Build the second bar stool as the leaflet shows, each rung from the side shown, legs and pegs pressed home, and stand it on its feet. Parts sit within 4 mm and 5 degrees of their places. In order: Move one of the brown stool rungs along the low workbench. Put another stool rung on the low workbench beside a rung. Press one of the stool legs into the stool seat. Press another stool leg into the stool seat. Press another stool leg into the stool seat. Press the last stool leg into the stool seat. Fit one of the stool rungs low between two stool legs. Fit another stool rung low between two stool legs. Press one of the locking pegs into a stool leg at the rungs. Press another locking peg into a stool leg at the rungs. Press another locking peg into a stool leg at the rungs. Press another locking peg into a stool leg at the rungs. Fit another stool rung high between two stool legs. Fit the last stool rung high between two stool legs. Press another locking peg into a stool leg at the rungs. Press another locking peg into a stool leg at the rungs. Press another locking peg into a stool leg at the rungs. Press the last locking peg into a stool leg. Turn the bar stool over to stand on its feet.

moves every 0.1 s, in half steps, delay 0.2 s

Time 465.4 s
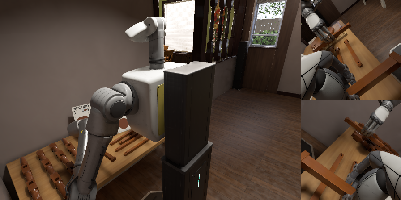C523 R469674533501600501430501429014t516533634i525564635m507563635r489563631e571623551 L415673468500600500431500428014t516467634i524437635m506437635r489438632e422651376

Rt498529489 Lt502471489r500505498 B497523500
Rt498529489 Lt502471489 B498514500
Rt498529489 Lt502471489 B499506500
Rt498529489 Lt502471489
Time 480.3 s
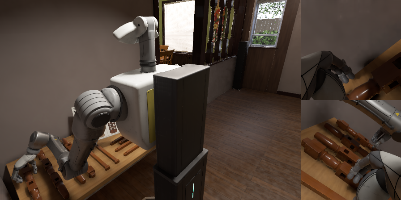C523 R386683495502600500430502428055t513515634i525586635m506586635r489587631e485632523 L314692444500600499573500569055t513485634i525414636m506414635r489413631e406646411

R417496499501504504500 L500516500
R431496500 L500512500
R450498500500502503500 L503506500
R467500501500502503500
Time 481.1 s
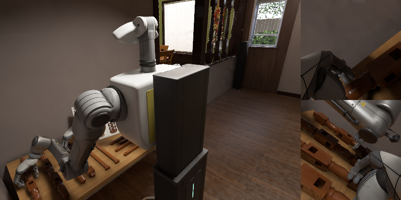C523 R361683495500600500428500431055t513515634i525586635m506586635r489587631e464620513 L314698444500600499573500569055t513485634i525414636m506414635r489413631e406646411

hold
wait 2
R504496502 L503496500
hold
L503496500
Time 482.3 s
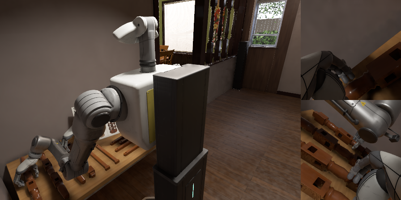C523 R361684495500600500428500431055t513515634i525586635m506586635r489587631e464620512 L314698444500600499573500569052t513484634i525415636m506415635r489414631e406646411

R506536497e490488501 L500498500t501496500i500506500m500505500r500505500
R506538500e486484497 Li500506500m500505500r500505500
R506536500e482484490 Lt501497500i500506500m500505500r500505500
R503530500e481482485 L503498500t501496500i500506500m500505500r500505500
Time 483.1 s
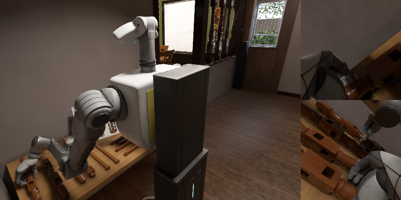C523 R361698495500600500428500431055t513515634i525586635m506586635r489586631e459616510 L313698444500600499573500569034t514478634i525428636m506428635r489427631e405645411

R504498499r500502500 Lt503474494i498513496m500504498r500503499
L503496500t503467490i498517495m500507497r500505498
Rt500502500i500498500m500498500r500499500 Lt503470490
Rt501505500i500495500m500495500r500495500 Lt503470490i498518494m500509497
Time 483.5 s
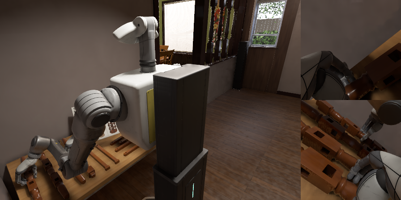C523 R361699495500600500428500431055t513515634i525586635m506586635r489586631e459616510 L313698445501600500573499569030t514475634i525429635m506428635r489428632e405645411

R506494500 Lt503470491
Rt501505500i500495500m500495500r500495500e493490501 Lt503470491
Rt501504500i500495500m500495500r500495500 Lt503470490r500505499
Rt501504500i500495500m500495500r500495500 Lt503470490
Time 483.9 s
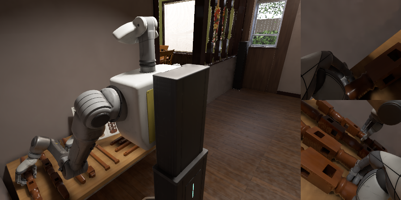C523 R361698495500600500428500431045t513520634i525581635m506581635r489581631e459615511 L313698445501600500573499569029t514475634i524430635m507429635r489428631e405645411

Rt501504500i500495500m500495500r500495500 Lt503470490
Rt501504500i500495500m500495500r500495500 Lt503470490
Rt501504500i500495500m500495500r500495500 Lt502470490
Rt500499500i500495500m500495500r500495500 Lt502470490
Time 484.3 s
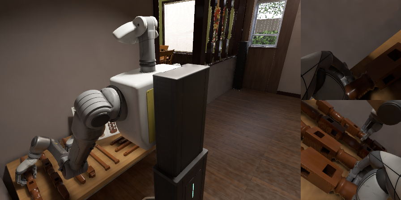C523 R361698495500600500428500431035t514524634i525575635m506575635r489575631e459615511 L313698445501600500573499569029t514475634i524430635m507429635r488428632e405645411

Rt500506499i500497499m500499499r500499500 Lt502470490
Rt502518496i499492498m500497499r500497499 Lt502470490
Rt503530491i499487495m500495497r500496499 Lt502470490
Rt503531490i498485495m500493497 Lt502470490
Rt503530490i498484495m500491497 Lt502470490r500506498
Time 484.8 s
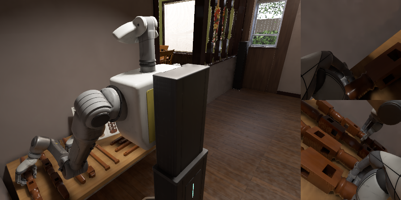C523 R362698495500600500428500431031t515526634i525572635m506573635r489573632e459615511 L313698445501600500573500569029t514475634i524429635m507429635r488428632e405645411

Rt503530490r500494498 Lt502470491m499508498
Rt503529491 Lt502470491
Rt503529490 Lt502470490r500505498
Rt503529490r500495499 Lt502470490
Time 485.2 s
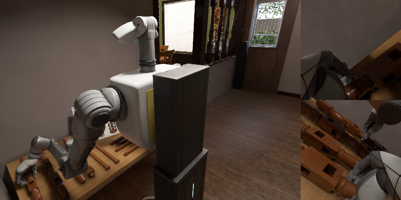C523 R362699495500600500428500431030t515527634i524572635m507572635r489573631e459615511 L313698445501600500573499569029t514475634i524430635m506429635r488428632e405645411

Rt503530490 Lt502470490
Rt502529490 Lt502470490
R504494499t502529490 Lt502470490r500504499
R506492497t502529490 Lt501470490
Rt502529490r500494498 Lt501470490
Rt502529491 Lt501470490
Rt502529491 Lt501470490
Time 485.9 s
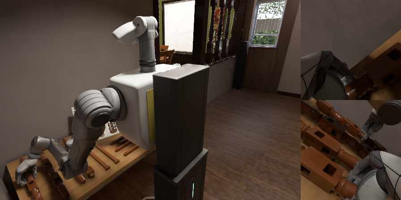C523 R362698495500600500428500431030t515527634i524572635m507573635r488573632e460615511 L313698445501600500573499569029t514475634i524429635m506429635r488428631e405645411

Rt502529490 Lt501470490
R504486499t502529490r500495499 Lt501470490
R506470497t502529490 Lt501470491m500508497
R507452499t502529490 Lt501470491
R508432500t502529491i499483495 Lt501470491
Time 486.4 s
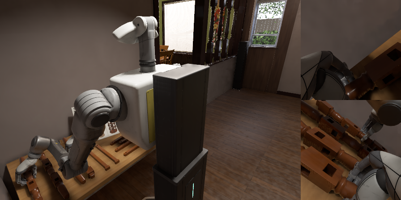C523 R362696495500600500428500431030t515527634i524572635m507572635r488573632e461615513 L313698445501600500573499569029t514475634i524429635m506429635r488428631e405645411

R513418499t502529491 L503486500t501470490
R520410498501500501500t501529491 L504472499t501470490
R525412501507500507500t501529491 L506452497t500470490
R530418502514500514500t501529491 L509432495t500470491r501505498
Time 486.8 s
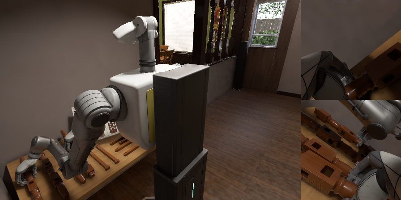C523 R363683495499600501428500431029t515527634i525573635m507572635r488572631e466613524 L313697445501600500573499569029t514475634i524430635m506429635r488428631e405645411

R532430502519500520500t501529491r501495498e544496552 L509416492t500470491e490498493
R534438504521498522500t501529491 L507408490501500501500t500470491i499517495
R534444504522498523500t501529491 L509406492506500506500t500470491r500503499
R534448504522498523500t501529491r500496499 L516408496512500513500t500470491
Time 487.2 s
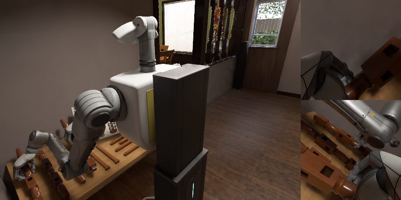C523 R369666496486598514428500431029t515527634i525572635m507572635r489572631e476613535 L314681443500600501573500568029t514475634i525430635m506428635r489429631e405646409

R535450502521500522500t501529491 L520418498517498517500t500470491
R537450504522500523500t501530491r500497499 L518432496519498520500t500470490
R535452502524498522500t501529491 L519442493521498522500t500470490
R532452505524498522500t501529491r500496499 L516446493522500523500t500470490m500509496e526516478
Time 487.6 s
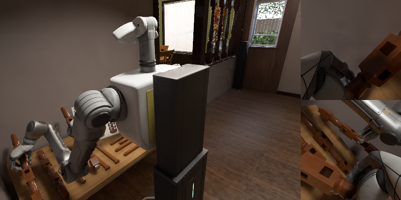C523 R375657497472592528428499431029t515527634i525572635m507572635r489572631e485616540 L317666443490599510572500569029t514475634i526430635m506428636r489428631e409649407

R532450508524500522500t501529490 L516448496522500523500t500470491e522514471
R534452512524500522500t501529490r500497499 L516452496522500523500t500471491e514512462
R536454512524502522500t501529490 L517450498524498522500t500471491e508510454
R539454515524504522500t501529491 L518448499524498522500t500471490e504508449
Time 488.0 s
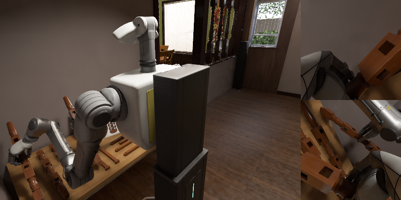C523 R380647499457580542429499430029t515527634i525572635m507572635r489572631e493618543 L319655442474593526572501569029t514474634i526430636m507428635r489428631e415652400

R542456515524506519500t501529491 L520448498524500522500t500470490e511508456
R543458522525508518500t501529491 L520452495522500523500t500470491e521510469
R546460528525510518500t501529491 L518452496522500523500t500471491
R550464532525514518500t501529491 L516456496522500523500t500471491e525510477
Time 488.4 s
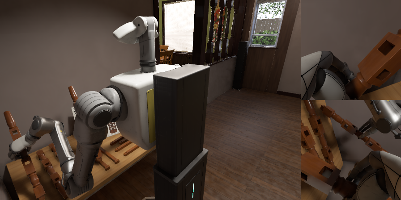C523 R388637503448564556427500432029t515527634i525572635m507572635r489572631e500621544 L322645443459582541572501570029t515474634i526430636m507428635r489428631e418654391

R550466535525518515500t501529491 L514456498524500522500t500471491e514506462
R549466537524520513500t501529491 L516456499524502522500t500471491e510504458
R547470541522522509500t501529491 L518456502525504520500t500470491e519504468
R551476545521524508500t501529491 L523456503525506520500t500471491e529508478
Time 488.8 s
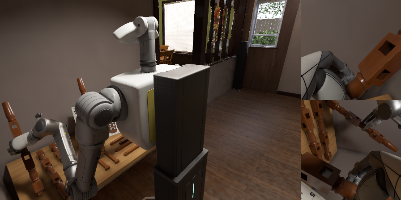C523 R398629511448547571420502440029t515527634i525572635m507572635r489572631e507624545 L324636442447566553571501570029t514474634i526430636m507428635r489428631e422656384

R553478549521526508500t501529491 L522456506525508520500t500471491e533508482
R551482554521526508500t501529491 L525460506525510520500t500470491e533508482
R545482553518528508500t501529491 L527462508524512519500t500470491e533506480
R547484549518528508500t501529491 L528468509525514518500t500470491r500502500e533506480
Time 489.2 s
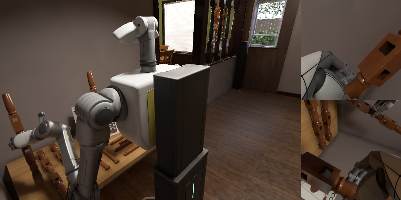C523 R409623522460531586410505456029t515527634i525572635m507572635r489572631e514625545 L328626444441545567575499566029t514474634i526430636m507428635r489428631e428657380

R548484548520528506500t501529491 L528468512525514518500t500470491e528502471
R548486548520528506500t501529491 L527468513524516516500t500470491e519500465
R547486549518528508500t501529491 L527466513524516516500t500471491m499510496r500503499e514498465
R548486551518528508500t501529491 L528468515524518516500t500471491e516498468
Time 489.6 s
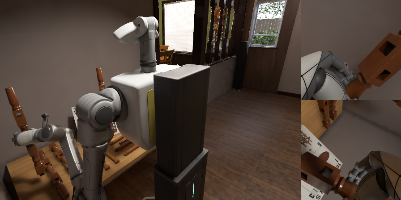C523 R418620532474519595404504472029t515527634i525572635m507572635r489572631e519626546 L333619447444528578581498559028t514474634i526430636m507428635r489428631e434658374

R545484551517526506500t501529491 L527470513521516516500t500471491e520500481
R539486543515522505500t501529490 L524474508518514513500t500471491e521502491
R533490535511518503500t501529490 L521480505515510510500t500471491e520504498
R525492523508514503500t501529491 L514484503511508509500t500470491
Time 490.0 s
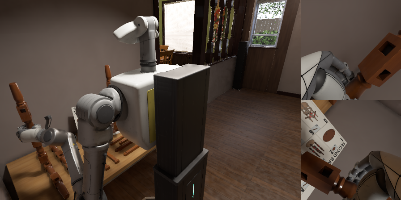C523 R428617542491506599400501491029t515527634i525572635m507572635r489572631e524626547 L339613450451509587587499549028t514474634i526431636m506428635r489428631e438658369

R517492515507510502500t501529491 L510488502508506506500t500471491
Rt501528491 Lt500470491r500502500
Rt501529491 Lt499471491
R501498499t501529491 Lt499471491
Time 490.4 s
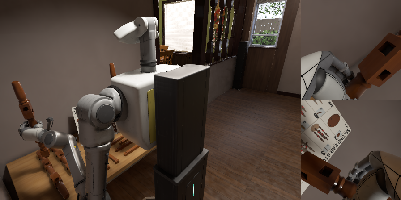C523 R433615547499500600400500499029t515527634i525572635m507572635r489572631e525625547 L341610451456500590590500544028t514474634i526431636m506428635r489428631e441658369

Rt501529491 Lt499471491r500503499
Rt501529491 Lt499471491
Rt501529490r500497500 Lt499471491
Rt501529490 Lt499470491r500502500
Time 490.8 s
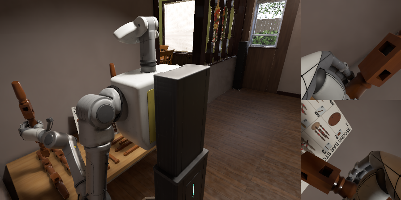C523 R433615547500500600400500500029t515527634i525572635m507572635r489572631e525625547 L341610451456500590590500544028t514474634i526431636m506428635r489428631e441658369

Rt500529490 Lt499470490
Rt500528491r500496499 Lt499470491
Rt500528491 Lt499471491r500503499
R501500499t500528491 Lt499471491
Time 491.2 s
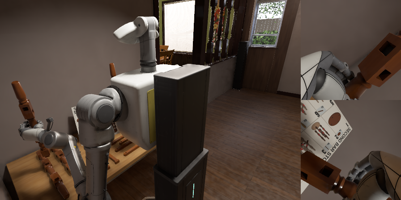C523 R433615547500500600400500500029t515528634i525572635m507572635r489573631e525625547 L341610451456500590590500544028t515474634i526430636m506428635r489428631e441658369

R500500500t500528491 Lt499471491
Rt500528491 Lt499471491
Rt500528491 Lt499471491r500502500
Rt500528491 Lt499471491
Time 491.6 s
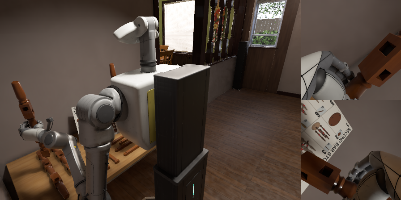C523 R433616547500500600400500500029t515527634i525572635m507572635r489572631e525626547 L341610451456500590590500544028t514474634i526431636m506429635r489428631e441658369

Rt500528491m499492498 L503496500t499471491
R506496500499502501500t500528491 L506496500497502500500t499471491r500503499
R507496504496504501500t500528491 L510498502496504498500t499471491
R511496506494508500500t500528490 L514498506492508497500t499471491
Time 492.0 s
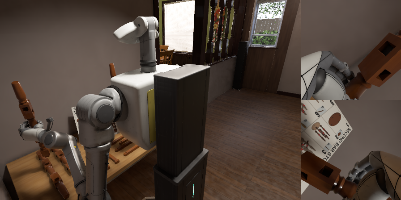C523 R433616547500500600400500500029t515527634i525572635m506572635r489572631e525626547 L341610451456501590590500544028t514474634i526431636m506428635r489428631e440658368

R515494507493512501500t500528490 L517498509489512497500t499471491r500502500
R520496512490514501500t500528490 L520498512487516495500t499471491m500510496
R521498513490516501500t500528491 L521500513486516494500t499471491
R522496515490518501500t500528491m500492497e495516483 L522500512483516494500t499471491r500503499
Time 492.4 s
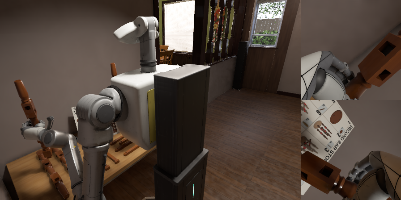C523 R436616550507506600400500507028t515528634i525572635m506572635r489572631e525627546 L345611454463509593593501537028t514474634i526431636m506428635r489428631e435656362

R519496515490516501500t500528491e496528473 L524498513483516494500t499471491
R517496512492514500500t500528491e496530470 L521498510486516494500t499471491
R517498509492512500500t500528491e496528473 L517498509489514497500t499471491
R514498506494510500500t500528490e498520477 L513498505490510498500t498471491
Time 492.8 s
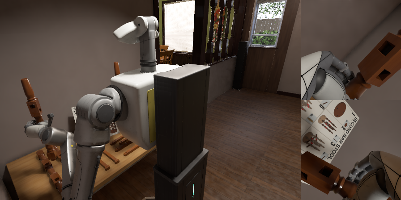C523 R440616552517513598402500518028t515528634i525572635m506572635r489572631e524632541 L349612457473519594596500527028t514474634i526431635m507429635r489428631e425651353

R513498505496506501500t500528490e499518482 L511498503493506498500t498471491
R507496502499504501500t500528490e499510487 L508496503496504498500t498471491
Rt500528491 Lt498470491
Rt500528491 Lt498471491
